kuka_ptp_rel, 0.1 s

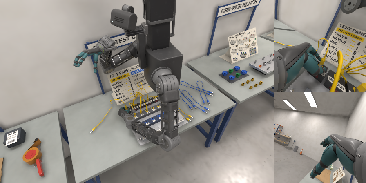R joints 59 12 -35 133 27 -82 47, 439 59 617, 47 60 -65, 63 28 72, 96, tips 15 -12 123, 21 106 124, 4 106 125, -13 107 122. L joints 7 36 -62 105 95 -21 -14, 260 -74 58, -43 -74 -52, -82 56 -13, 15, tips 17 -26 124, 15 -69 125, 7 -44 70, -10 -40 63. Torso joints 446. Base. Camera 331 868 1109, -14 -72 -68, -96 27 -9

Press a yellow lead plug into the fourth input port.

L: PTP_REL {A1 0.10, A2 1.10, A3 0.78, A4 0.86, A5 0.82, A6 -0.64, A7 0.00}
L: GRIP(13.7)
